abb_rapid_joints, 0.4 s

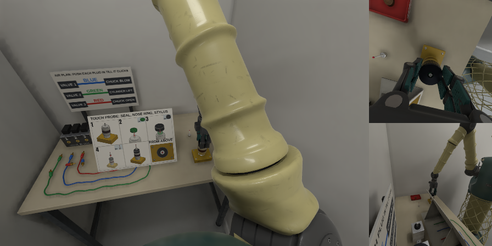R joints 137 5 -35 127 57 -25 34, 498 -498 127, 0 0 -100, -88 47 0, 48. Torso joints 780. Base. Head -40 40. Camera 115 -55 739, 59 -49 -64, -64 -77 0
MoveAbsJ [137.1,4.6,-35.4,126.9,56.9,-24.7,33.9], vmax, fine, tool0;
g_MoveTo 47.5;
Set_torso [780.5];
Set_base [0.0,0.0,0.0];
Set_head [-39.5,40.0];

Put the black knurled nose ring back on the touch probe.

MoveAbsJ [130.5,-3.0,-41.3,126.7,70.3,-34.6,74.6], vmax, fine, tool0;
g_MoveTo 37.9;
Set_base [0.1,0.0,0.0];
Set_head [-39.4,39.9];
